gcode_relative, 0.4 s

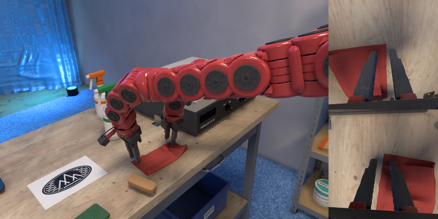R 707 44 23, 34 -20 -92, -94 3 -35, 22. L 720 207 22, 16 -23 -96, 99 -4 17, 22. Camera 121 629 553, 65 -62 -44, -71 -70 -5

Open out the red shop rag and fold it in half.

T1 G91 G1 X12.8 Y-4.2 Z40.2 A0.1 B2.8 C-0.3 S25.3
T2 G91 G1 X13.5 Y-0.8 Z39.9 A-0.5 B-3.1 C1.8 S25.9
